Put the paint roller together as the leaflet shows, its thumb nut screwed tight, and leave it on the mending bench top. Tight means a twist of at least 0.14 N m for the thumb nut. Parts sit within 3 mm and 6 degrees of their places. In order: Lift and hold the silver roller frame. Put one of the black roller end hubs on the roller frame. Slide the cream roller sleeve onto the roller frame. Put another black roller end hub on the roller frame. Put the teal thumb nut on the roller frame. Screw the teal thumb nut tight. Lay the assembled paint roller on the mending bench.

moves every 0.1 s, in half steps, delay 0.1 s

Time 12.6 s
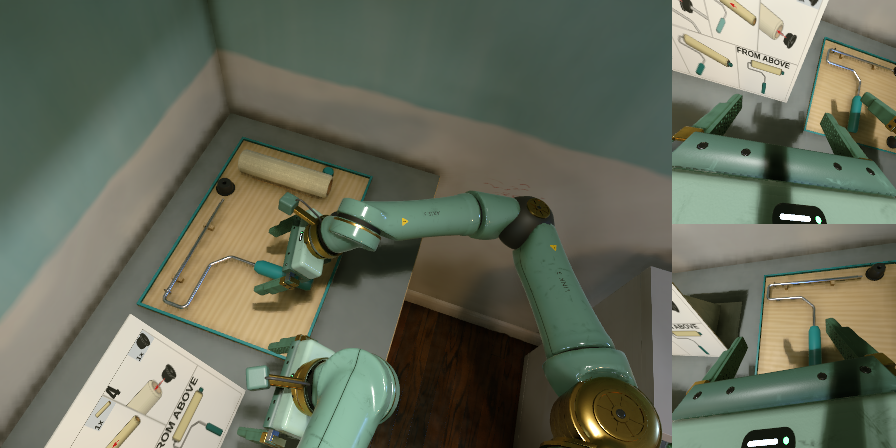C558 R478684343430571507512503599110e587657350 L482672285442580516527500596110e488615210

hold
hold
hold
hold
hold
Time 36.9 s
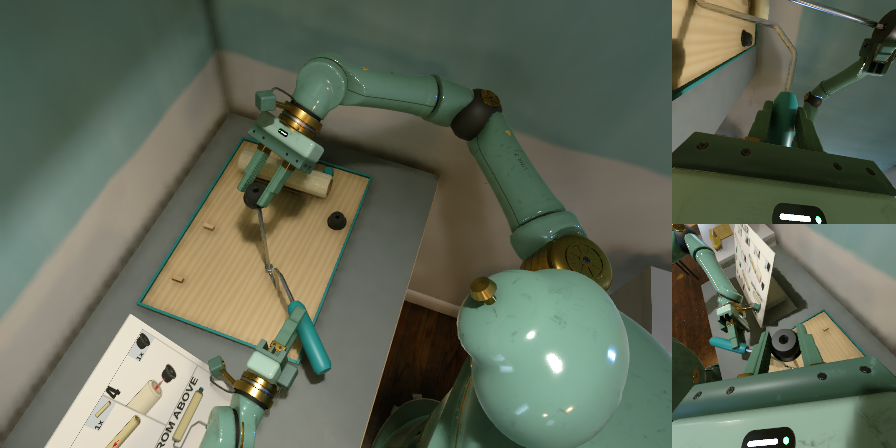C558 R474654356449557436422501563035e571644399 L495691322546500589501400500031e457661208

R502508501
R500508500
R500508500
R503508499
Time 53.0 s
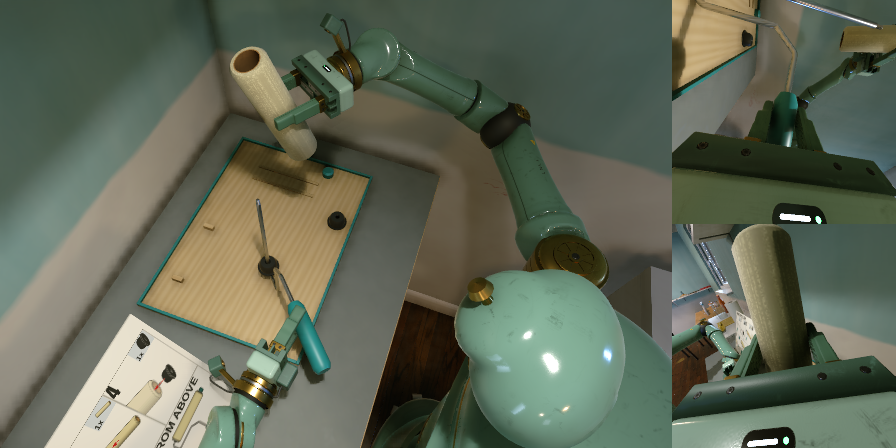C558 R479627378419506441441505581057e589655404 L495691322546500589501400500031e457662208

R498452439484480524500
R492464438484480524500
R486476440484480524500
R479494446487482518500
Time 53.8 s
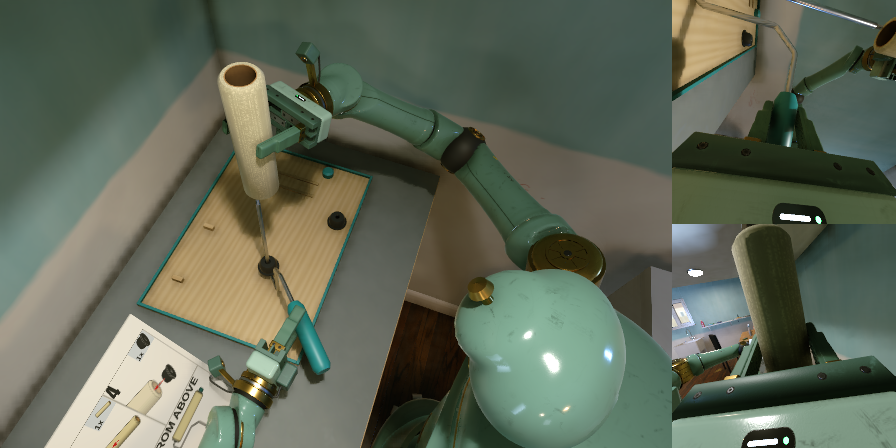C558 R473620356439475425423500563057e572668399 L495691322546500589500400500031e457661208

hold
R501498498
hold
hold
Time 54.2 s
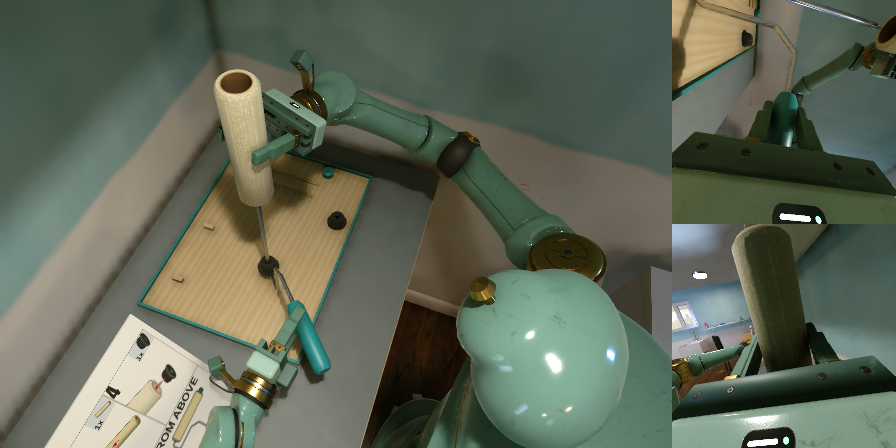C558 R472621355440474425422501562057e570669398 L495691322546500589501400500031e457661208

hold
R503512499
R503528499
R502544501
R500556500
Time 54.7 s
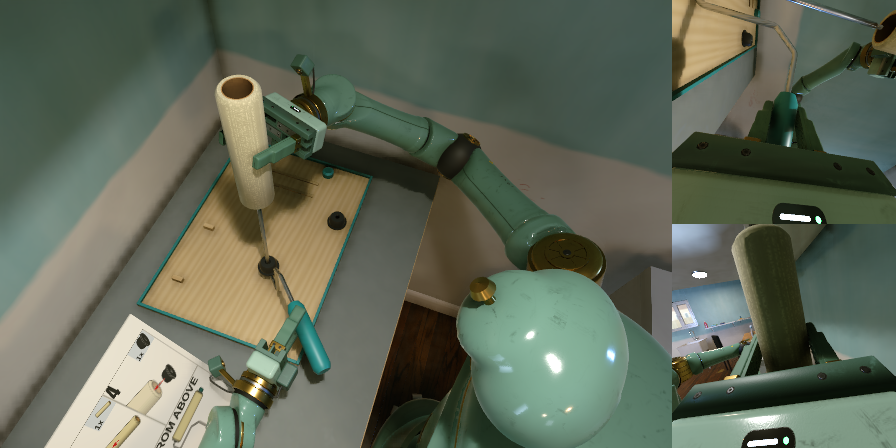C558 R473624354440474425422501562057e570671397 L495691322546500589501400500031e457661208

R501566498
R503570499
R503572499
R501574498e512534493
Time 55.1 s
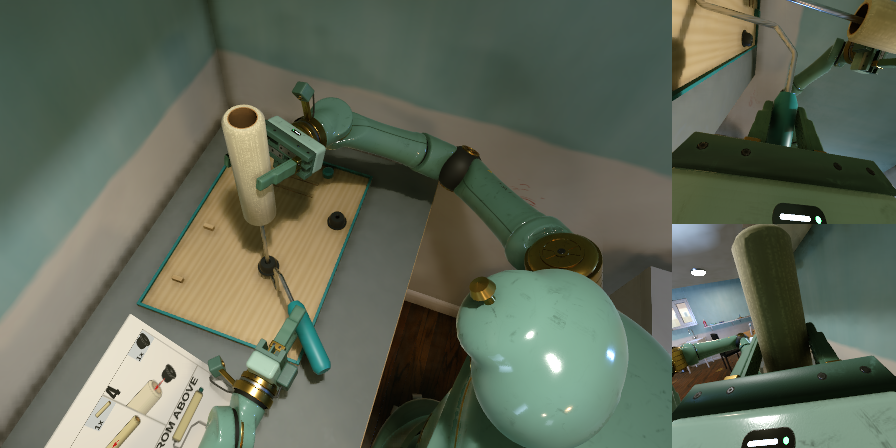C558 R472638355440474425422501563057e573679396 L495691322546500589501400500031e457661208

R499574497
R500572500
R501572498
R501572498
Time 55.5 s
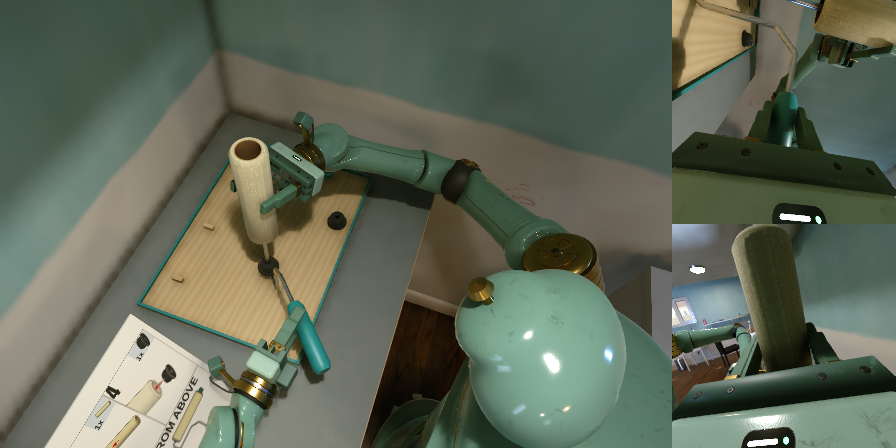C558 R472654355440474425422500562057e576687394 L495691322546500589500400500031e457661208

R501570498
R501568498
R500560500
R501548498
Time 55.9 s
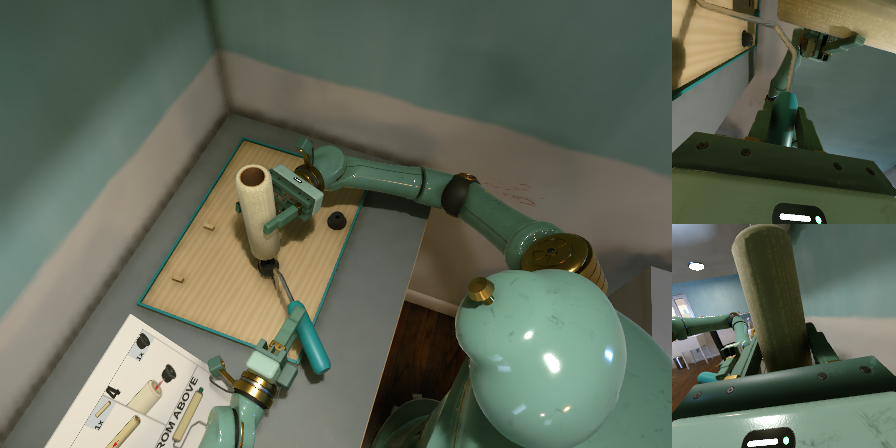C558 R472669355440474425422500562057e577694390 L495691322546500589501400500031e457661208

R501534498
R501522498
hold
hold
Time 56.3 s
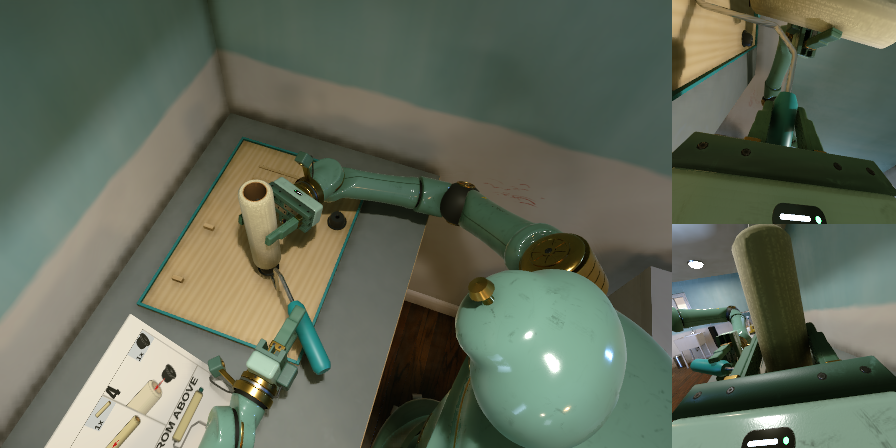C558 R472677354440474425422500562057e577698388 L495691322546500589501400500031e457661208

R503498499
hold
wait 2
R500500500
R500504500
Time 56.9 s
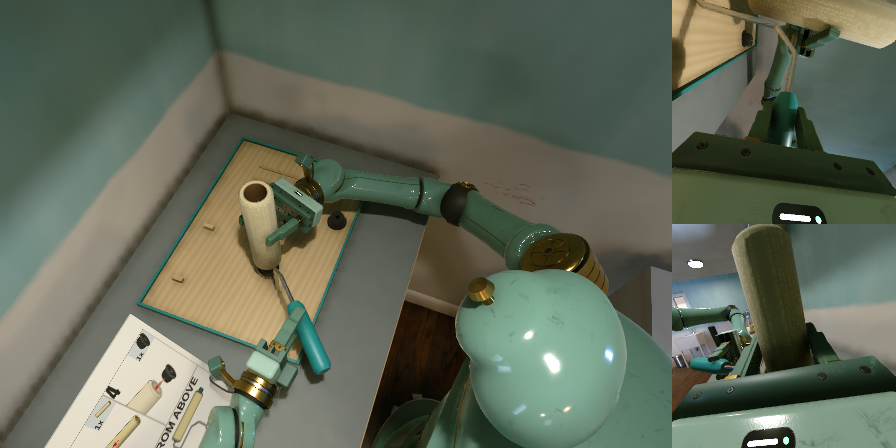C558 R472678354440474425422501562057e578698388 L495691322546500589501400500031e457661208

R501506498
R503506499
R503504499
R502504501
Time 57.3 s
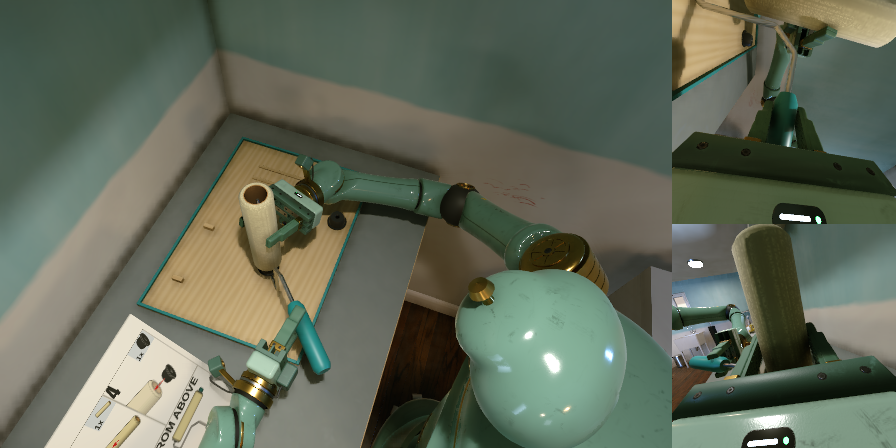C558 R473679355440474425422501562057e578698388 L495691322546500589501400500031e457661208

R500506500
R501506498
R501506498
R500506500
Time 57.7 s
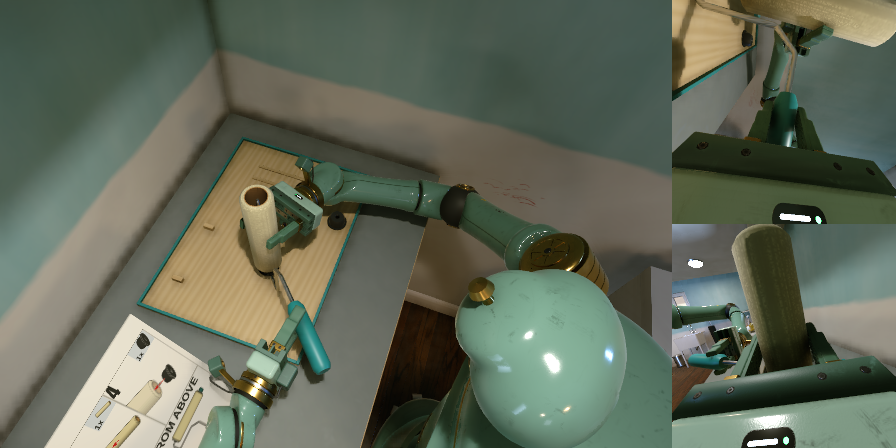C558 R473681354440474425422501562057e578699387 L495691322546500589501400500031e457661208

R500506500
R503504499
R503504499
R502506501
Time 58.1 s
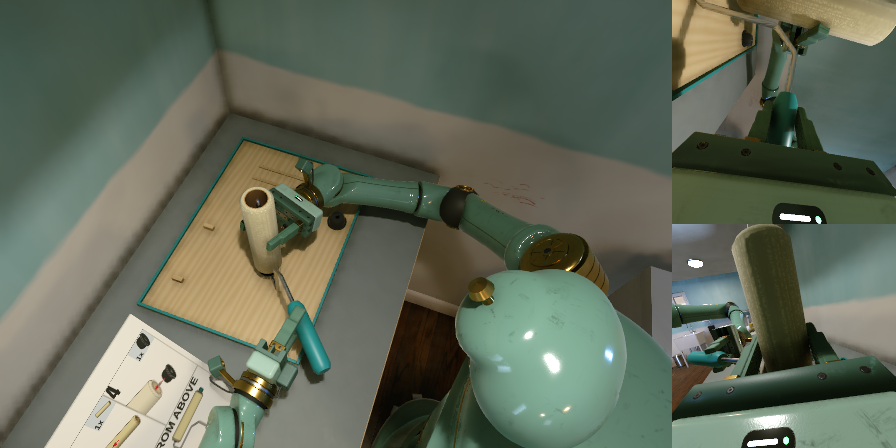C558 R473682354440474425422501562057e578699387 L495691322546500589501400500031e457661208

R500506500
R501506498
R501506498
R501506498
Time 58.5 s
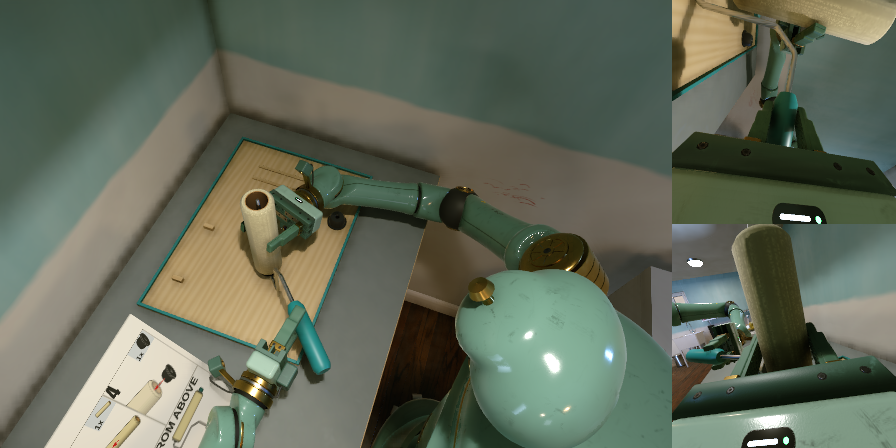C558 R472684354440474425422500562057e578700387 L495691322546500589501400500031e457661208

R500504500
R500504500
R502504501
R503506499
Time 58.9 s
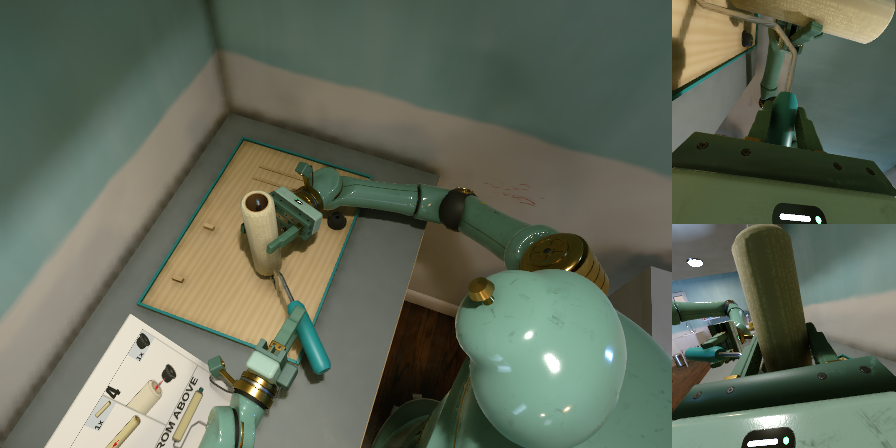C558 R472685355440474425422500562057e577700386 L495691322546500589501400500031e457661208

R501506498
R500506500
R500506500
R503504499
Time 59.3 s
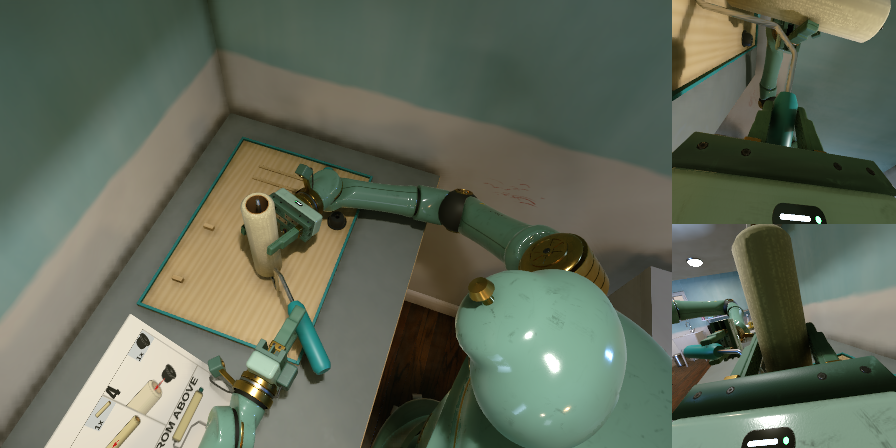C558 R472687355440474425422501562057e577701386 L495691322546500589501400500031e457661208

R503506499
R501510498
R500498500500500500500
hold
hold
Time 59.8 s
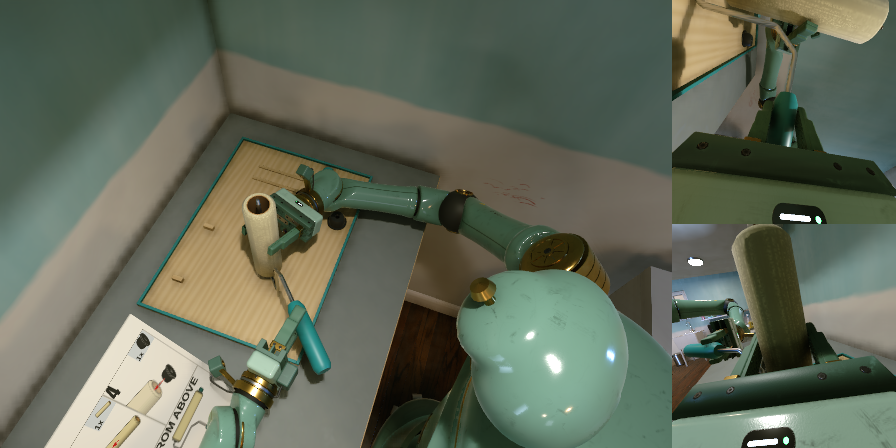C558 R473687355440474424422500562057e577701386 L495691322545500589501400500031e457662208

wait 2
R501500498
hold
R501504498
R501506498
R501510498499500497500
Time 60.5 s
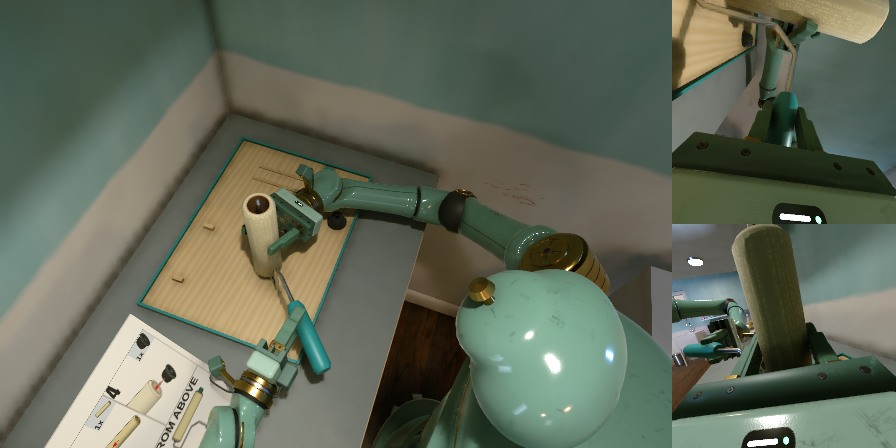C558 R473687355440473424422499562057e577701386 L495691322545500589501400500031e457661208

R500512500
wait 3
R501514498
hold
R500512500
R500512500499500497500
hold
hold
R500502500
R500504500499500497517
hold
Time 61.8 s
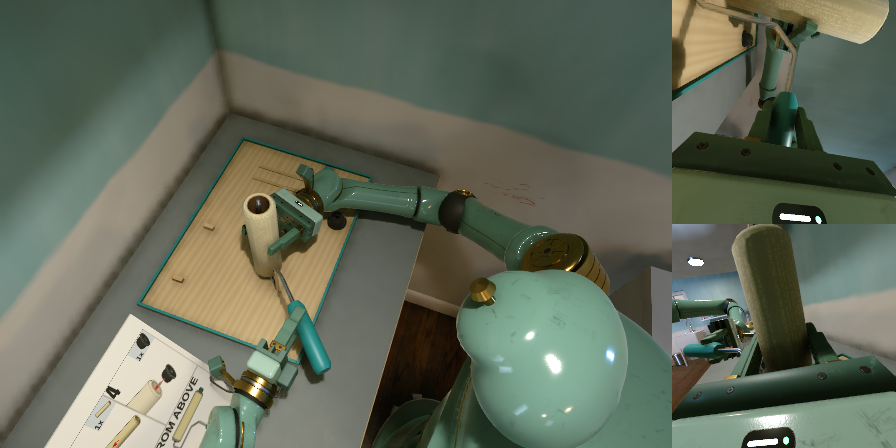C558 R473687355440473425422500562057e577701386 L495691322545500589501400500031e457662208

hold
R501498498
hold
hold
hold
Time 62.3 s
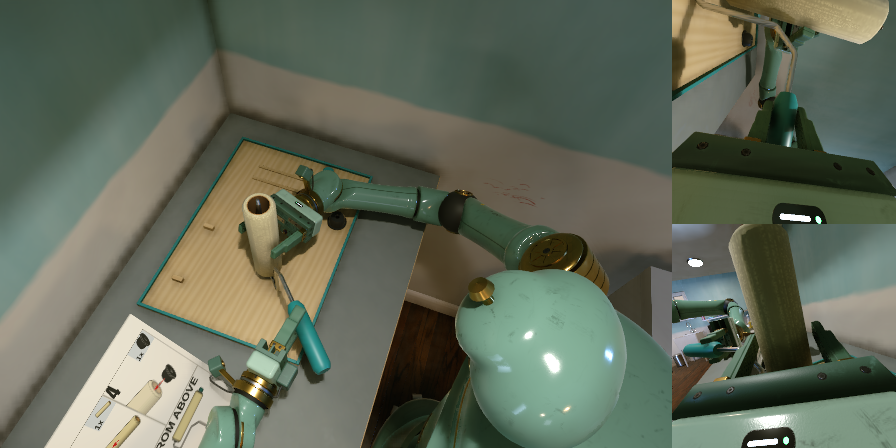C558 R472687355440474425422501562074e577701385 L495691322546500589501400500031e457661208

R515500516503500499500
R528500533505500498500
R541502548507504494500
R548504554508508493500
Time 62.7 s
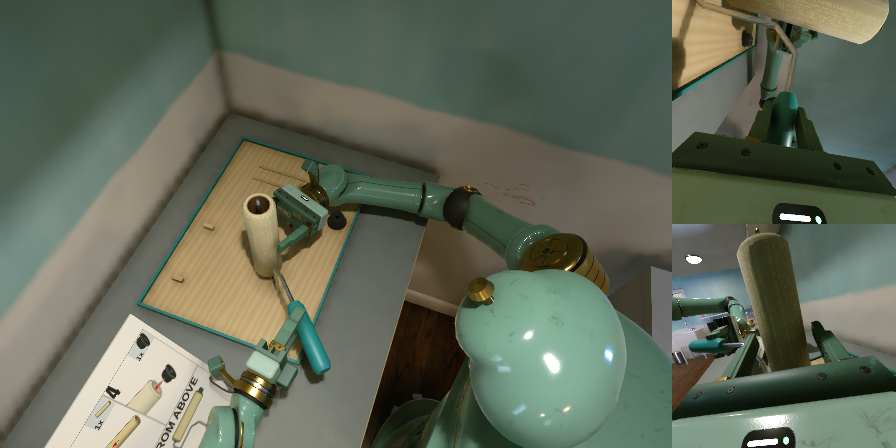C558 R476687359439476424422500563074e580700387 L495691322546500589501400500031e457661208

R549512555512514488500
R547520551514520485503
R547530547515524483500
R546536544515524483491
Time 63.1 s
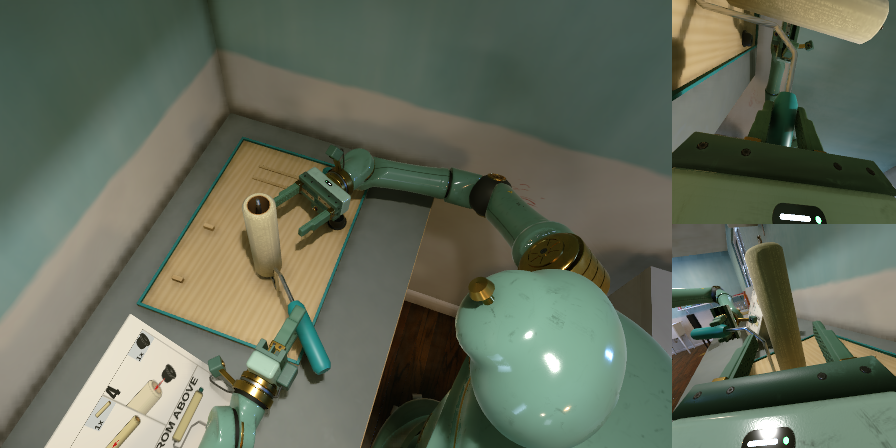C558 R486691371428489431430501572077e594695392 L495691322546500589501400500031e457661208

R546542542517524484500
R549544541516524481496
R552544540514524480500
R554544541511526481496
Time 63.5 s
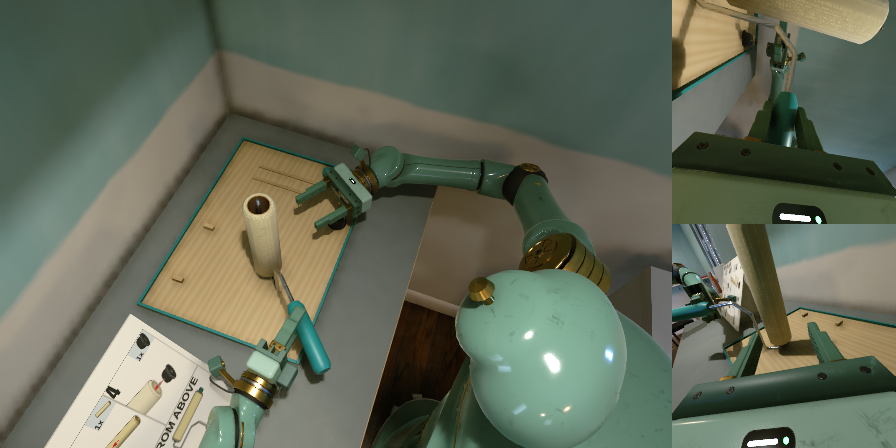C558 R496700380417507445445501583064e610689395 L495691322546500589501400500031e457661208

R554548539509526480500
R553550537509524480496
R551548533507522481500
R547544527506520483500e533452500
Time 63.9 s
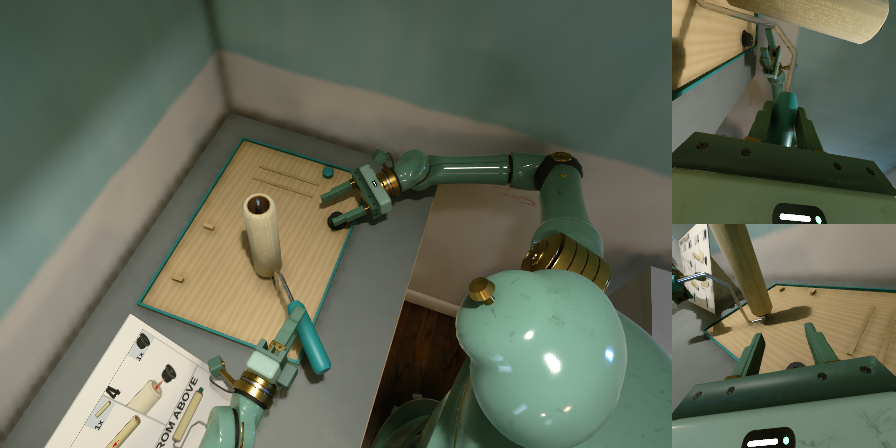C558 R507711389410523462461501592056e624679395 L495691322546500589501400500031e457661208

R539536521506516487500
R528526516504510491500
R515514510503506495500
hold
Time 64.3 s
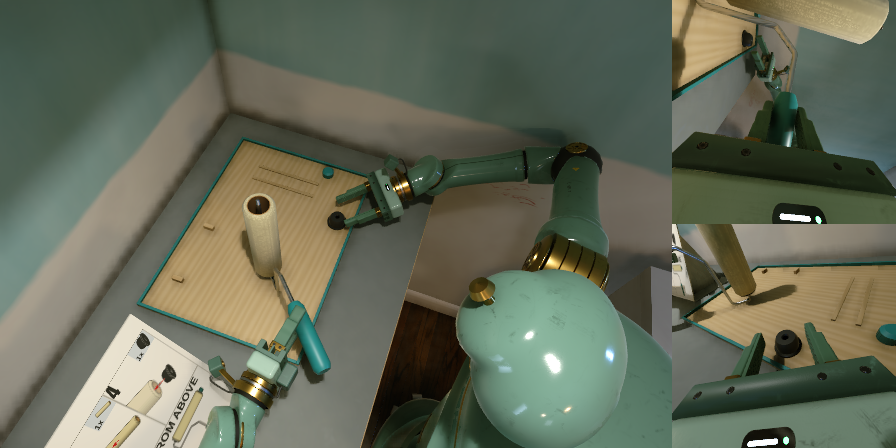C558 R514718393409532473471500596056e629671394 L495691322546500589501400500031e457661208

hold
hold
R499500497500500500496
R497504496
R495508497
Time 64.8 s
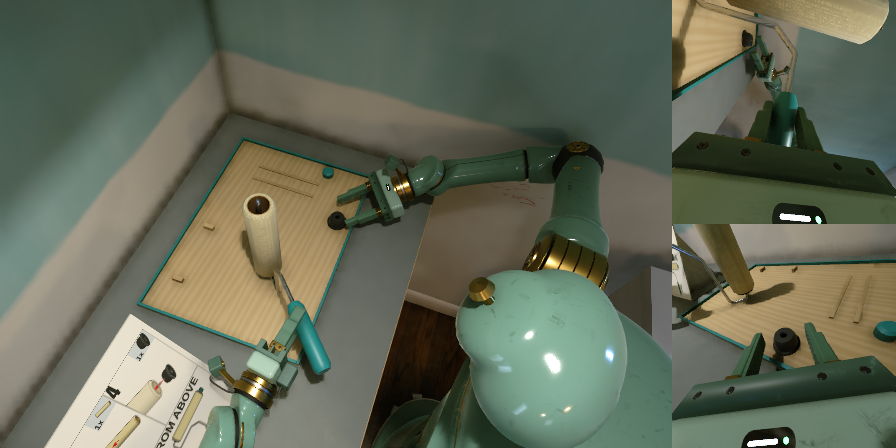C558 R514718393409532473472500596052e630671394 L495691322546500589501400500031e457661208

R493508497
R494506495
R494506495
R493508497
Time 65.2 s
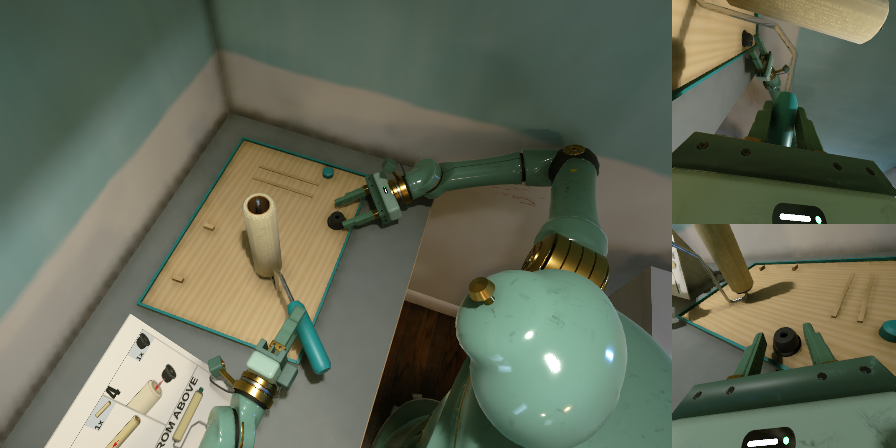C558 R513720393409532473472500596052e629673394 L495691322546500589501400500031e457661208

R493508497
R493506497
R495508497
R495508497
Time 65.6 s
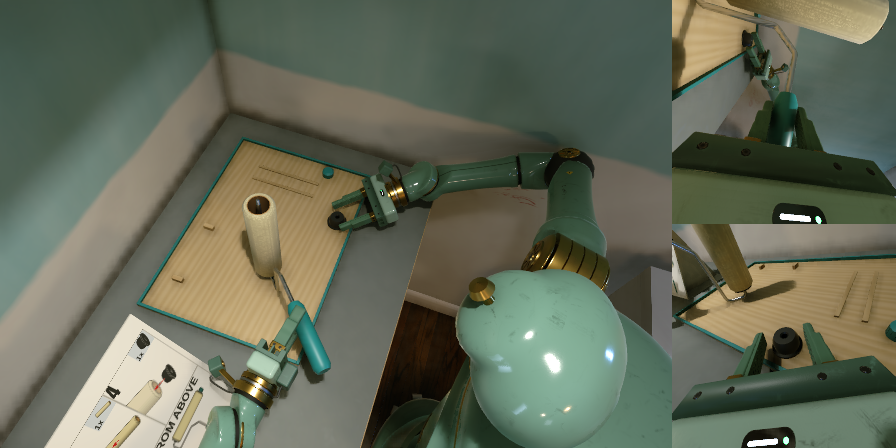C558 R512721392409532473472500596052e627675394 L495691322546500589501400500031e457661208

R493506497
R493506497
R495506497
hold
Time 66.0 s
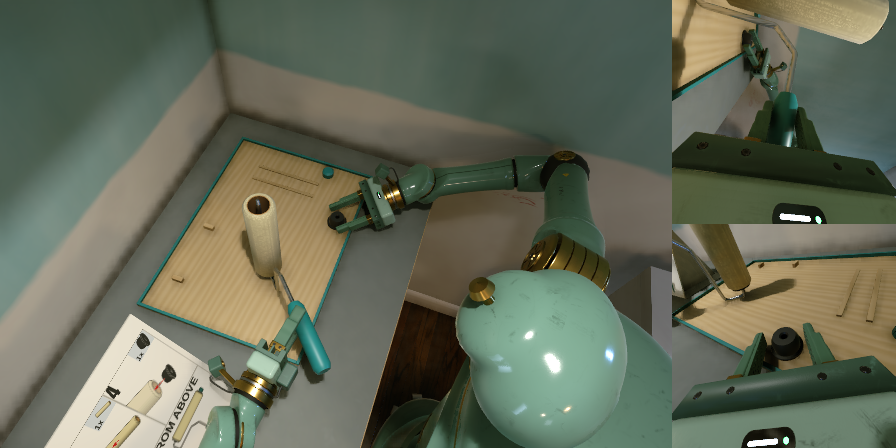C558 R510723391409532473472500596052e626678394 L495691322546500589501400500031e457661208

hold
hold
R501500498500500500460
R501500498500500500460
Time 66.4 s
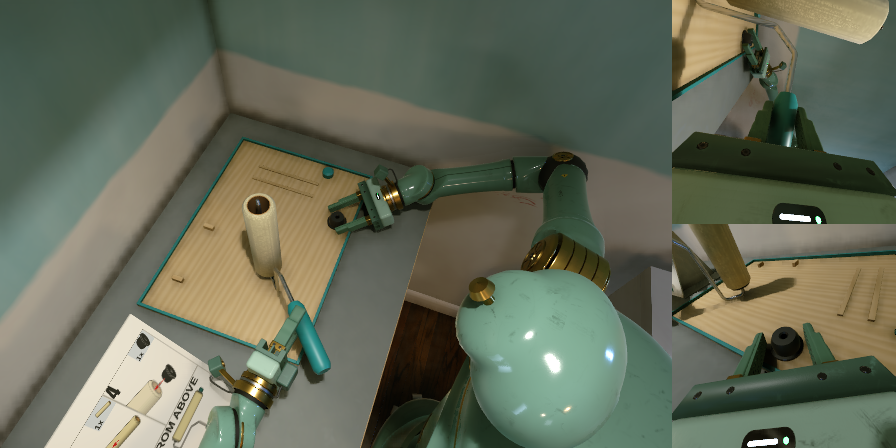C558 R509724391409532473472500596049e626678394 L495691322546500589501400500031e457661208

R501500498500500500490
R500500500500500500490
R500500500500500500490
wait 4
R500478500496498500500
R498452499488496501500
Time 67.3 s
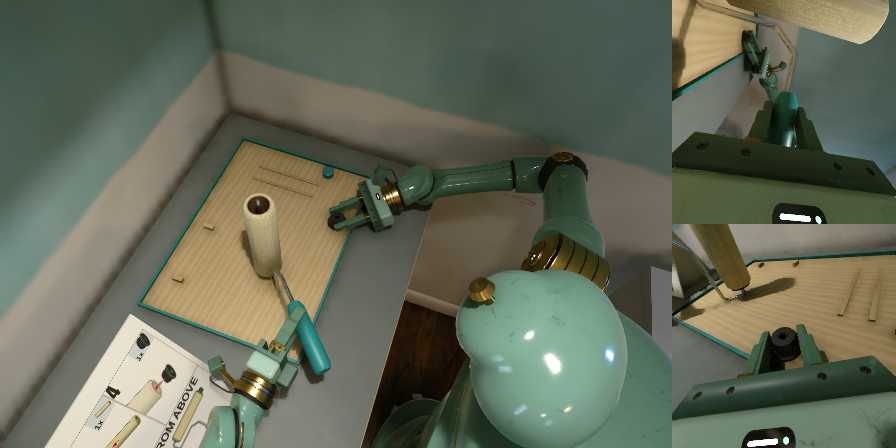C558 R509724391409532473472500596035e626678394 L495691322546500589501400500031e457661208

R495430496482494500500
R493422492478492500500
R493432492472496498500
R494446493468498493500
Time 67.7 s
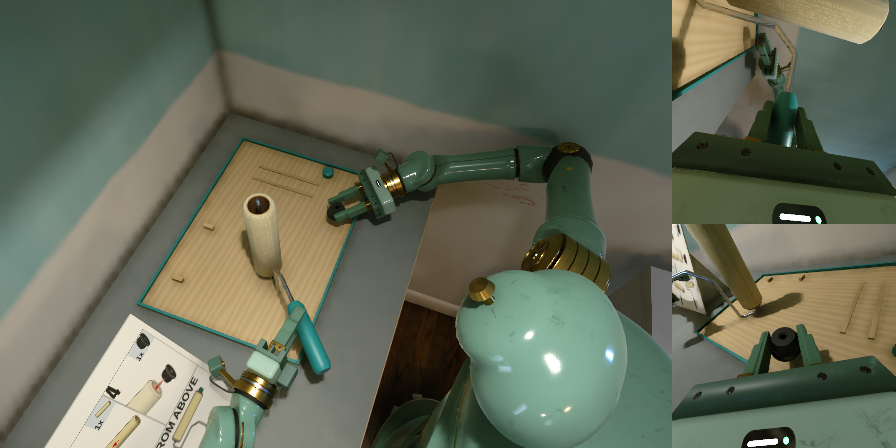C558 R508711390410529466468512594035e626672396 L495691322546500589501400500031e457661208

R493456492465500490500
R492462494463502489500
R492466494465502490500
R492466494465500490500
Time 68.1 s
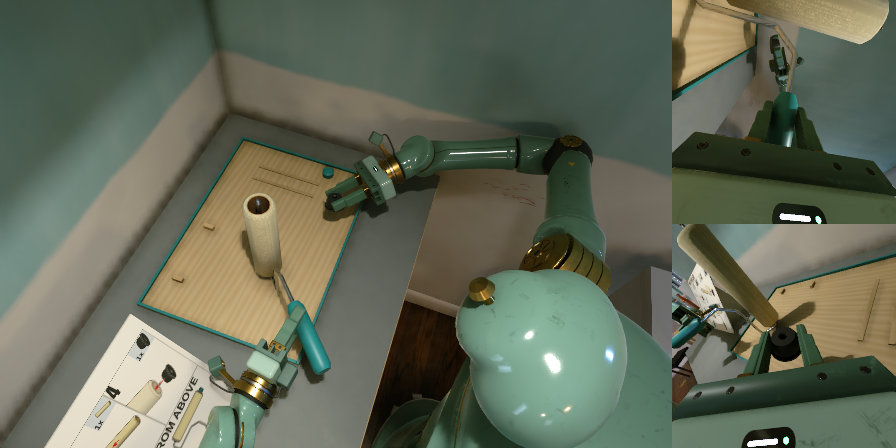C558 R507701389412526459470537588035e624669397 L495691322546500589501400500031e457661208

R490468493466500488500
R490470493464502487500
R490472493464502487500
R490474493465502490500
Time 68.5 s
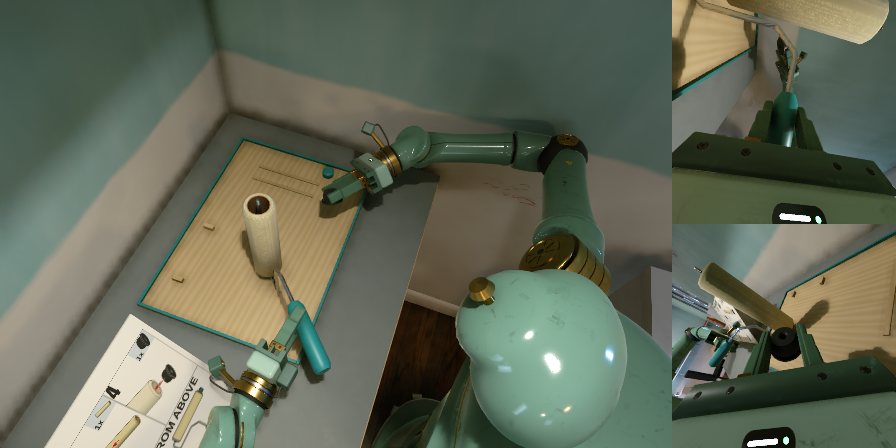C558 R505694388414522454475561575035e622669398 L495691322546500589501400500031e457661208

R490474493465502490500
R491476491465502490500
R491478491466500488500
R490478493466500488500
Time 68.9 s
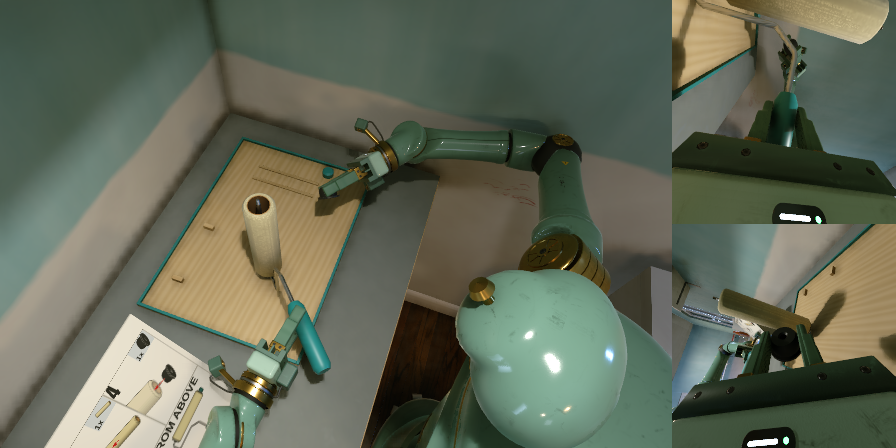C558 R503689386415516450482581556035e620670399 L495691322546500589501400500031e457661208

R488476492463502489500
R488478492463502489500
R490478493466502488500
R491478491466502488500
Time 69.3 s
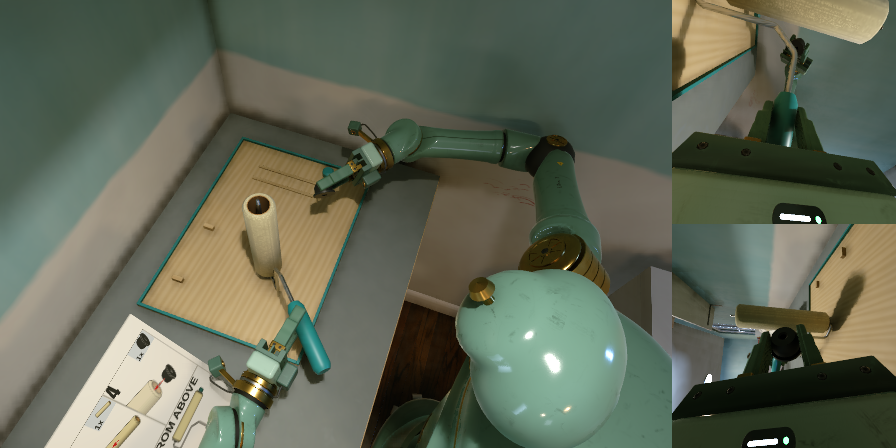C558 R500684385416510447491594533035e617672399 L495691322546500589501400500031e457661208

R489476490465502490500
R489476490463500489500
R491476491467498486500
R492474489468494483500
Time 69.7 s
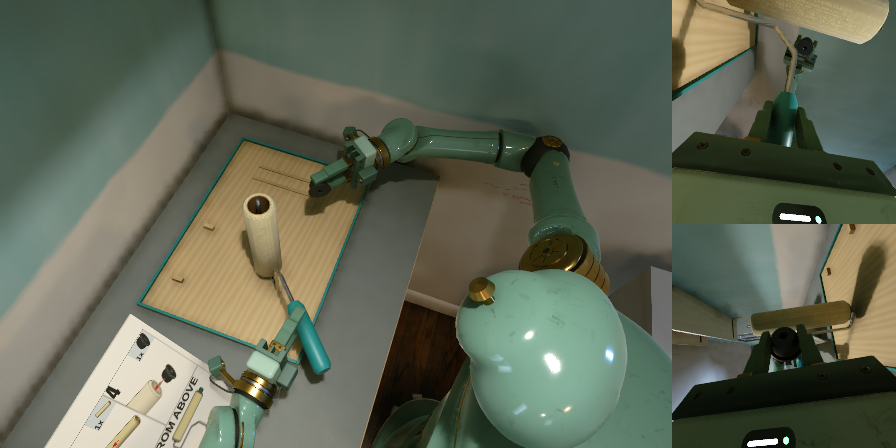C558 R498679383416504446500600507035e615672400 L495691322546500589501400500031e457661208

R490476489468490483500
R490476489468490483500
R490476489469490481500
R490474489471490482500
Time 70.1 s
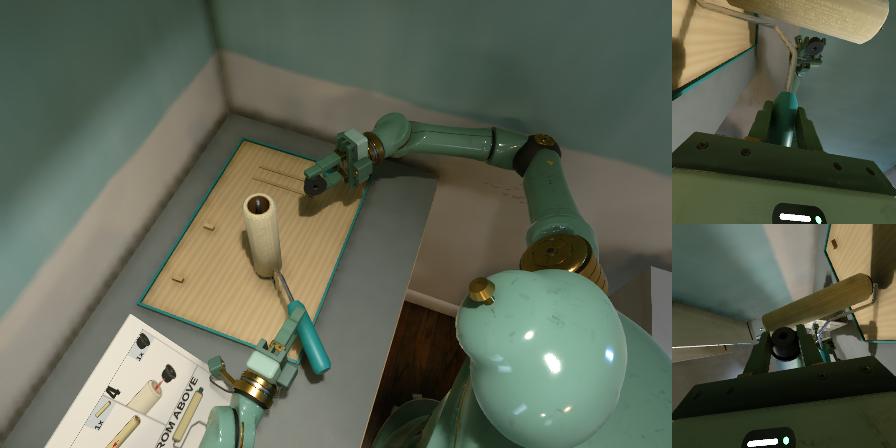C558 R495674381420501440513598484035e611672400 L495691322546500589501400500031e457661208

R490476489471490482500
R493476488469488481500
R491476487468488483500
R490476489468490483500
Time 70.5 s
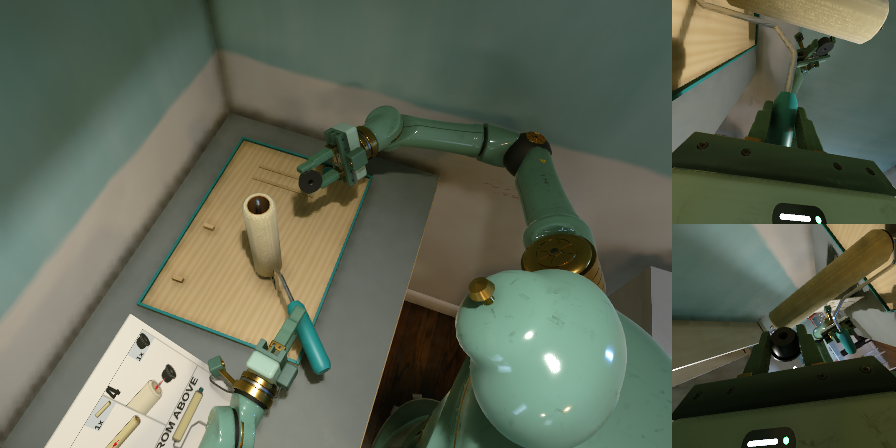C558 R493669379425498434529589464035e606672401 L495691322546500589501400500031e457661208

R490476489468490483500
R491474487471490482500
R489476486471490482500
R489476486468490483500
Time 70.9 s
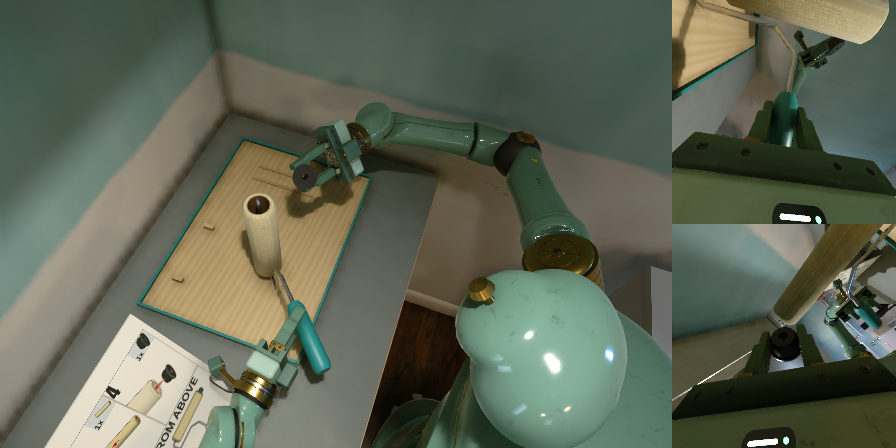C558 R491664376430492429544574449035e601672402 L495691322546500589501400500031e457661208

R488474488468490483500
R489476486469488481500e479494503
R491476487469488481500
R491476487468490483500
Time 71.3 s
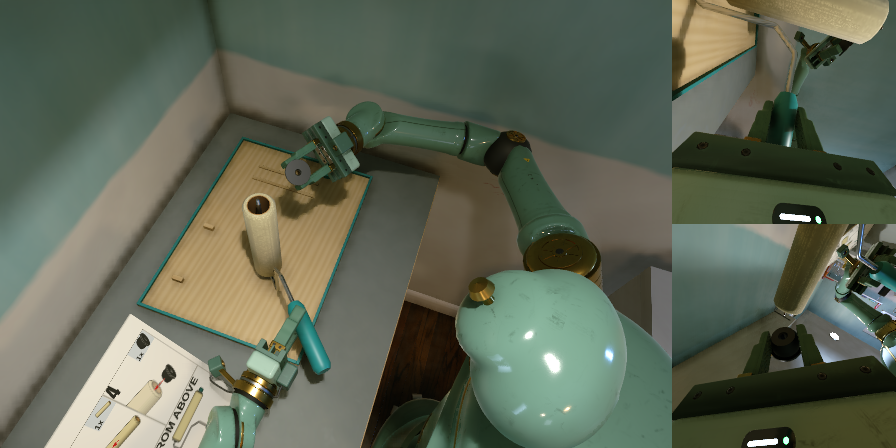C558 R488659373434486426558553438035e596672402 L495691322546500589501400500031e457662208

R489476486468490483500
R488478488470490484500
R488476488471490482500
R488476488469490481500
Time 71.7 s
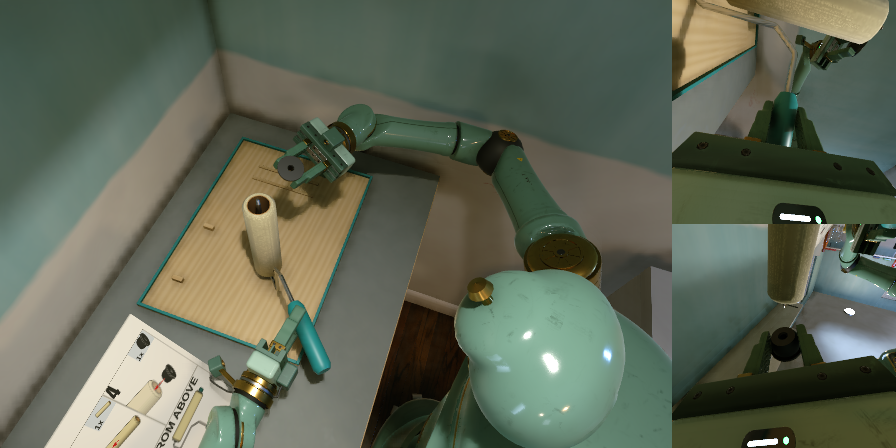C558 R485655371437477426568530433035e592672402 L495691322546500589501400500031e457662208

R490478489472490484500
R492482489476492486500
R494486493481494489500
R496490494486496491500
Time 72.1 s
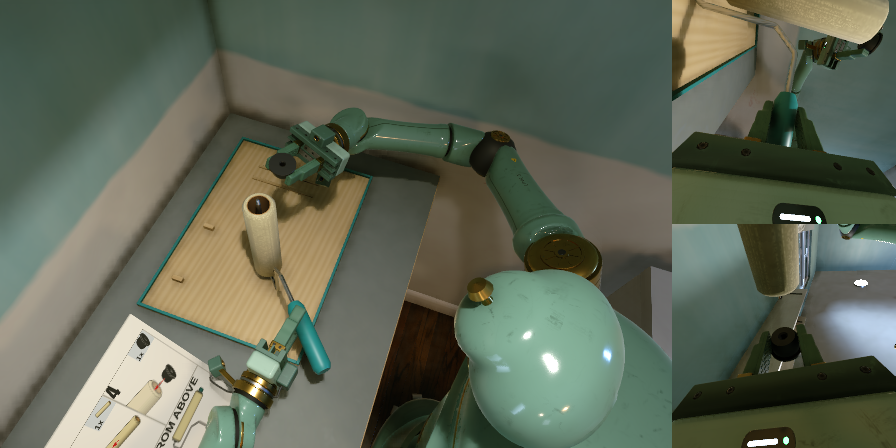C558 R483650368439470427575507435035e588672402 L495691322546500589501400500031e457662208

R497494496493498497500
hold
hold
hold
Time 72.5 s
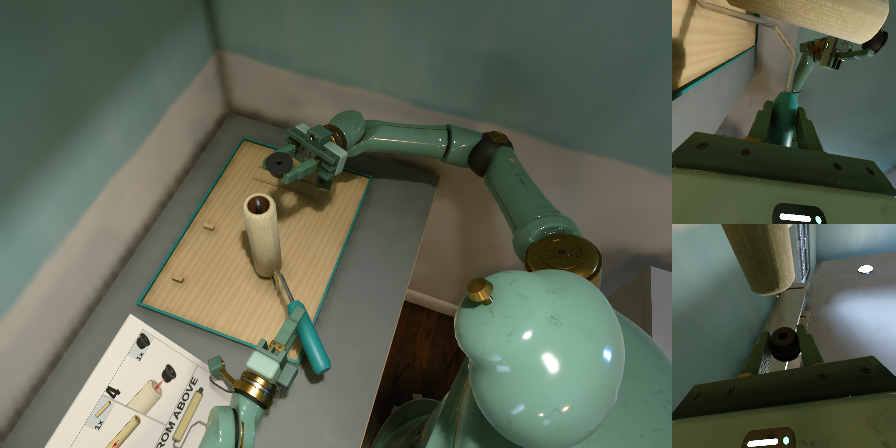C558 R482649368439468427577500436035e588673401 L495691322546500589501400500031e457662208

R494502488
R486504478
R480508473
R479510470
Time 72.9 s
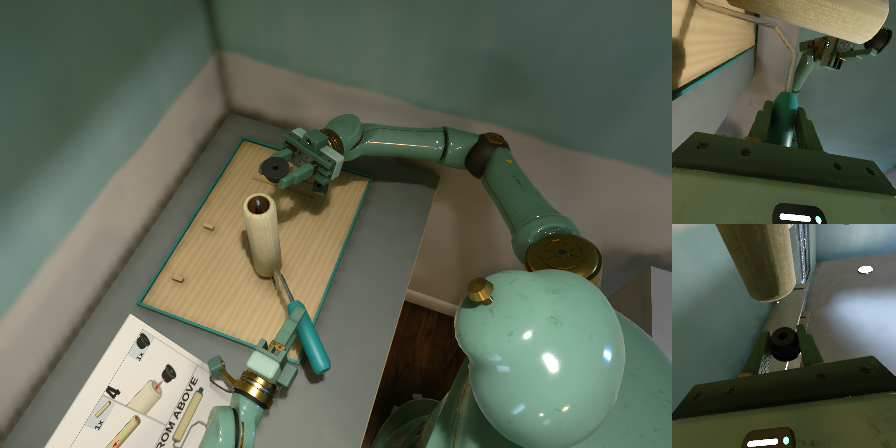C558 R480650365440468427577500436035e586673401 L495691322546500589500400500031e457662208

R476510466
R476508466
R482506474
R489504481
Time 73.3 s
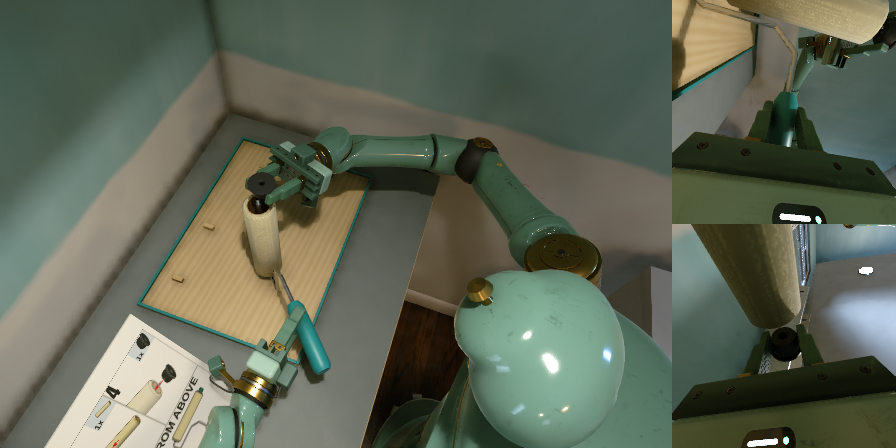C558 R475652358440467427577500436035e581676400 L495691322546500589500400500031e457662208

R495502491
hold
hold
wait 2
R498500499
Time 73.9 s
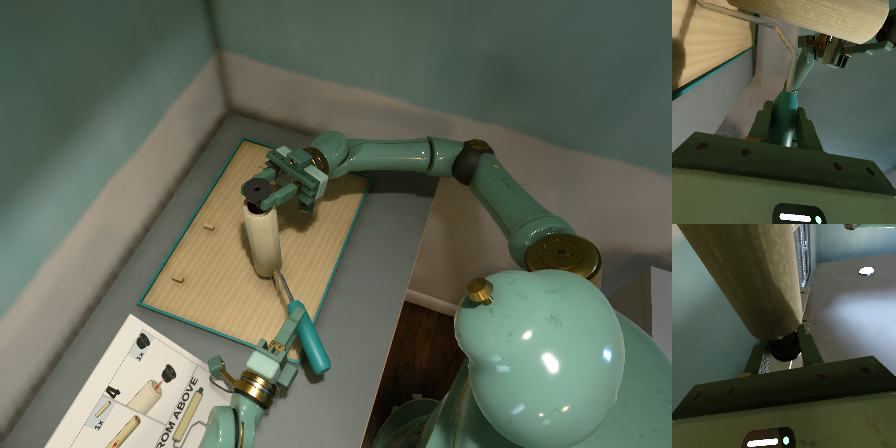C558 R474653357439468427577500436035e579677399 L495691322546500589501400500031e457662208

R496502498
R499502497
R501504498
hold
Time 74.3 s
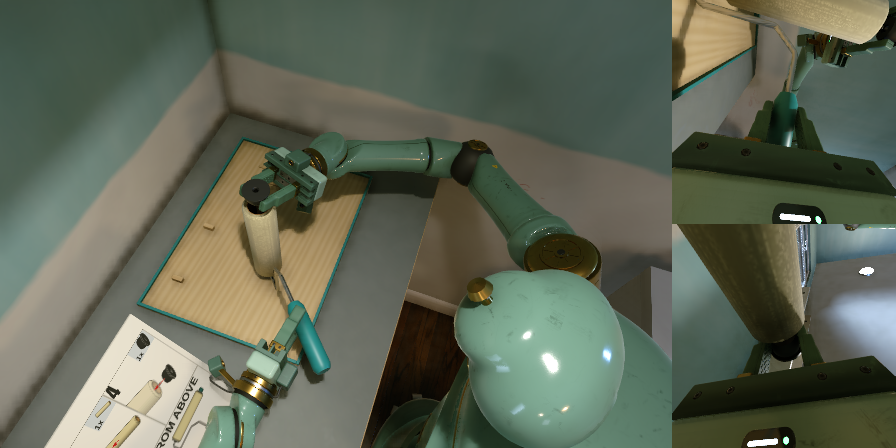C558 R473653356439468427577500436035e579677399 L495691322546500589500400500031e457662208

R500502500
R500504500
R503504499
R503502499
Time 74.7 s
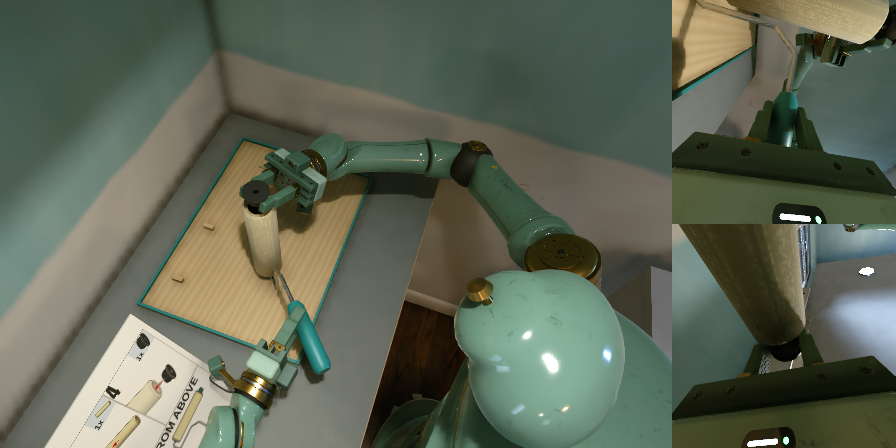C558 R473655356439468427577500436035e579677399 L495691322546500589501400500031e457662208

R500502500
R500504500
R501504498
R503504499
